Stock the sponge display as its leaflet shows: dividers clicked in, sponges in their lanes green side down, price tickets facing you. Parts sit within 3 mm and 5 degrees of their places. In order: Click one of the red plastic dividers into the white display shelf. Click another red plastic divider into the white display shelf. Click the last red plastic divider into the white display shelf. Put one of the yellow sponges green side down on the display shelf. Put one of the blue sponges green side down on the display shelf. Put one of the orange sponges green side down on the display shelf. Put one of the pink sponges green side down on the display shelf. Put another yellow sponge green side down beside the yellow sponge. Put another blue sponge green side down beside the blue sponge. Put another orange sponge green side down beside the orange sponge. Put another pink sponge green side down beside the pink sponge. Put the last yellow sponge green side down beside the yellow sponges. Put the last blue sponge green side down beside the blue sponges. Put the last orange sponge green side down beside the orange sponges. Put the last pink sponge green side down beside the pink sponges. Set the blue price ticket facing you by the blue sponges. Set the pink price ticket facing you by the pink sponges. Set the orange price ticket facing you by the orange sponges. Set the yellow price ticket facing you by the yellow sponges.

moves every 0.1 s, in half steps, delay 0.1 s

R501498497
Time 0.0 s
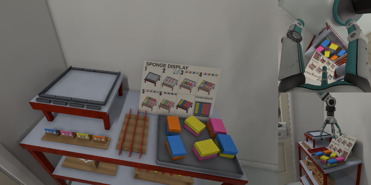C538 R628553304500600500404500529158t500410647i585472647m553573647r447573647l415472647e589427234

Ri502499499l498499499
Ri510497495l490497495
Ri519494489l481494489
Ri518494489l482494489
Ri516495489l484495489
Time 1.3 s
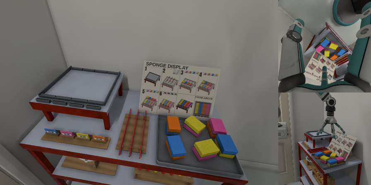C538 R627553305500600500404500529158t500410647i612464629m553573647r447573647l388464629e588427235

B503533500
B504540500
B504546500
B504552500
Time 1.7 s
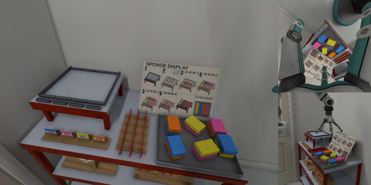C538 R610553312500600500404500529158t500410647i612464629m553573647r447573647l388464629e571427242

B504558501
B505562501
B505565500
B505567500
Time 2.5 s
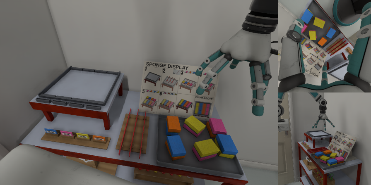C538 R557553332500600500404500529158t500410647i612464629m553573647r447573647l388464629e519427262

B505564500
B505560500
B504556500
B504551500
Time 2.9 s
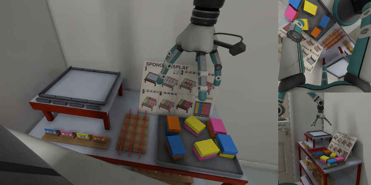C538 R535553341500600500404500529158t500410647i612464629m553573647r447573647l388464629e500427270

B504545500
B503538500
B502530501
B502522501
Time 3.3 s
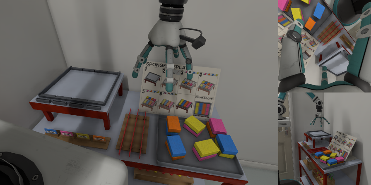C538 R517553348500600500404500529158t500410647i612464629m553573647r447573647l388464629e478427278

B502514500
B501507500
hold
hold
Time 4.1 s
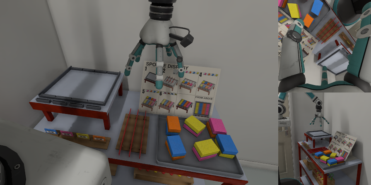C538 R513553350500600500404500529158t500410647i612464629m553573647r447573647l388464629e475427280

R502518496e500518500
R502532496e500532500
R501542497e501542502
R499552498e503546505
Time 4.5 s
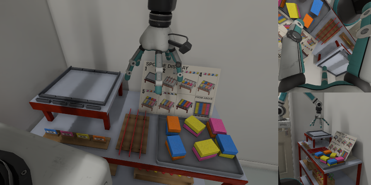C538 R514558350500600500404500529158t500410647i612464629m553573647r447573647l388464629e475431280

R501548497e502544503
R501540497e500542500
R501536497e499540498
R501538497e499540498
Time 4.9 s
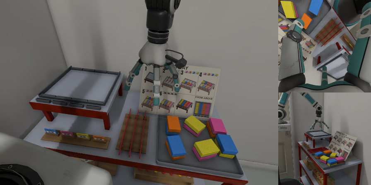C538 R513569350500600500404500529158t500410647i612464629m553573647r447573647l388464629e475440281

R501542497e500542500
R501542497e500544500
R501540497e499542498
R501538497e499542498
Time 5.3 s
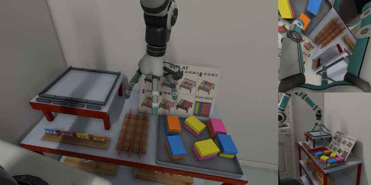C538 R513578350500600500404500529158t500410647i612464629m553573647r447573647l388464629e475450281

R501536497e499542498
R501530497e497540495
R501516497e497526495
hold
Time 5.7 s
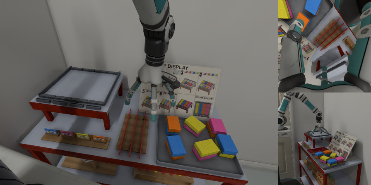C538 R514585350500600500404500529158t500410647i612464629m553573647r447573647l388464629e475458280

hold
hold
hold
hold
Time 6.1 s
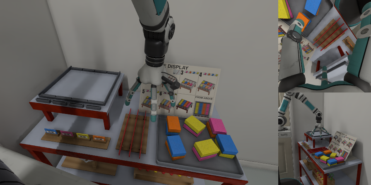C538 R514585350500600500404500529158t500410647i612464629m553573647r447573647l388464629e475460280

R499504498t500504500m498497500r502497500
R499508498t500507500m496494500r504494500
R499512498500498500500t500510500m494492500r506492500
R499516498t500510500m494492500r506492500
R500522500500498500500t500509500m494492500r506492500
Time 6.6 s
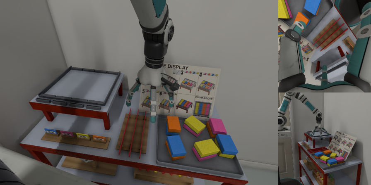C538 R513587350500600500404500528146t500419647i612464629m548565647r452565647l388464629e475460281

R500526500500498500500t500507500m494492500r506492500
R500530500t500505500m494491500r506491500
R498534501502496499500t500505500m494491500r506491500
R498540501t500506500m493491500r507491500
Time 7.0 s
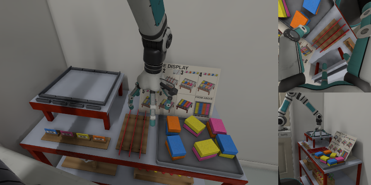C538 R513593350500600499404500527126t500427647i612464629m542557647r458557647l388464629e477462284

R498544501500496500500t500507500m493491500r507491500
R498546501501496502500t500508500m493491500r507491500
R498548504501494502500t500508500m493491500r507491500
R497550502500494500500t500508500m493491500r507491500
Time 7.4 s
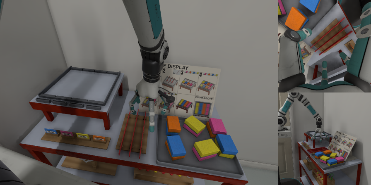C538 R513602351500600500403500524103t500435647i612464629m534546647r466546647l388464629e480465290

R497550502502496499500t500508500m493490500r507490500
R497548502502496499500t500508500m493490500r507490500
R497548502500496500500t500509500m493490500r507490500
R497546502500496500500t500510500m493490500r507490500
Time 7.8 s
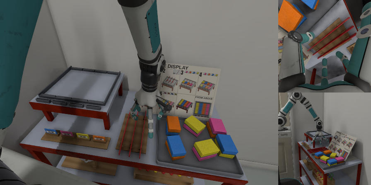C538 R512615352500600500402500520075t500446647i612464629m525534647r475534647l388464629e484471299

R498542501502496499500t500511500m493490500r507490500
R498538501502496499500t500512499m493490499r507490499
R497534499500496500500t500512499m493490499r507490499
R497530499t500512500m496495500r504495500
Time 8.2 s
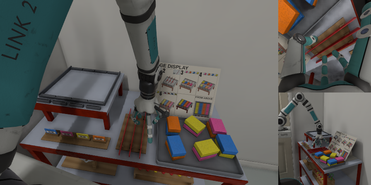C538 R511624353500600500401500517048t500460647i612464629m517523647r483523647l388464629e486476304

R500526500501498502500t500511500m497496500r503496500
R500520500503498501500t500511500m498497500r502497500
R500516500502498499500t500511500
R500510500t500507497i500500501m495493497r505493497l500500501
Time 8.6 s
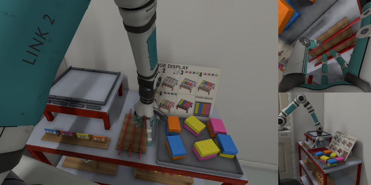C538 R511629353500600500401500515030t500474647i612464629m513517647r487517647l388464629e488479307

R500506500t500501500m499499500r501499500
Rt500501500
R501500497t500505498i498501502m497497498r503497498l502501502
Rt500516491i496501503m492488492r508488492l504501503
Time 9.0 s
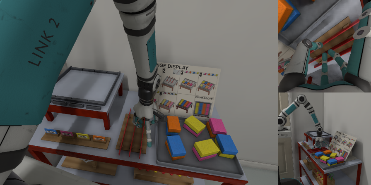C538 R511631354500600500401500515023t500478646i613463629m511515646r489515646l387463629e488480308

Rt500500501i500500499m501501501r499501501l500500499
Rt500500501i500500499m500499500r500499500l500500499
Rt500492505i503499497m505508504r495508504l497499497
Rt500496502i501499499m503505502r497505502l499499499
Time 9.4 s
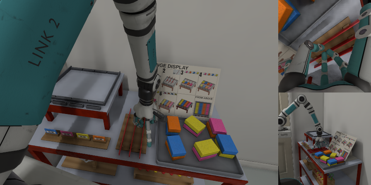C538 R511631354500600500401500515014t500484644i611464630m509511645r491511645l389464630e488480308

R501496497t500497502i502499499l498499499
hold
R501498497
hold
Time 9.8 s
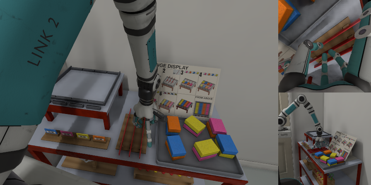C538 R511631354500600500401500515023t500480646i614463628m512516646r488516646l386463628e488480308

hold
R501504497t500503500m498498500r502498500
R499512498t500507497i499501501m497495498r503496498l501501501
R499520498t500501500m499499500r501499500
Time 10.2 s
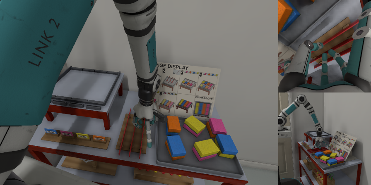C538 R511632353500600500401500515021t500482646i613463629m511515646r489515646l387463629e488480308

R499528498t500503499m499498499r502498499
R499530498t500509496i497501503m495493496r505493496l503501503
R499528498t500499500i501499499m500501500r499500500l499499499
R499524498t500504498i498500502m497496498r503496498l502500502
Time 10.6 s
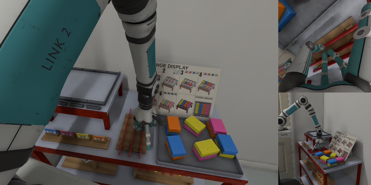C538 R511638354500600500401500515008t500489643i611464631m508510644r492510644l389464631e490485312

R499520498t500494504i502499498m502504503r498504503l498499498
R499514498t500496502i501500499l499500499
R502508499m502503502r498503502
hold
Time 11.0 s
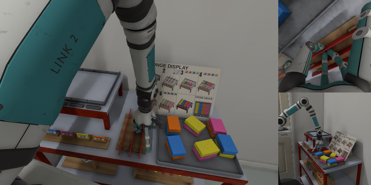C538 R510642354500600500401500515016t500483646i612464630m509513646r491513646l388464630e491487314

R501500497
Rt500501500m499499500r501499500
Rt500504500m498496500r503496500
hold
Rt500504500m497496500r503496500
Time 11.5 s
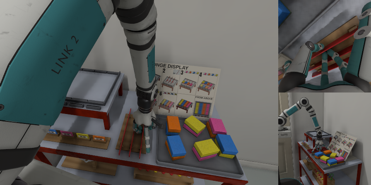C538 R511642354500600500401500515013t500485646i613464629m509512647r492512647l387464629e491488314

Rt500504500m497496500r503496500
Rt500504501m497496500r503496500
Rt500504500m496495499r504495500
Rt500499500m495494502r505494502
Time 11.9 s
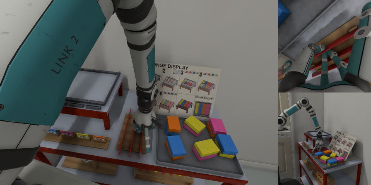C538 R511642354500600500401500515005t500489647i613464629m507508648r493508648l387464629e491488314

Rt500507496i499500501m494493497r506493497l501500501
Rt500519487i496501504m488486486r512485485l504501504
Rt500529477i494502505m482478474r518478474l506502505
Rt500530475i494502506m481477473r519477473l506502506
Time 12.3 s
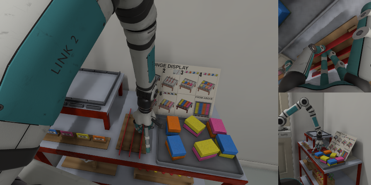C538 R510642354500600500401500515000t500491646i611464631m506506648r494506648l389464631e491488314

Rt500528478i494502505m481476475r518475475l506502505
Ri494502505l506502505
Ri494502505l506502505
Ri494502504l506502504
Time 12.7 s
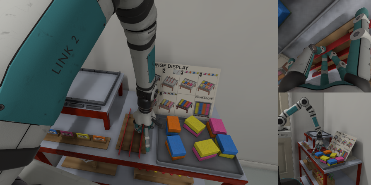C538 R511642354500600500401500515000t500494644i604466637m506506647r495507647l396466637e491488314

R499492498i497501502l503501502
R499484498
R501474497i497501502l503501502
R502464499
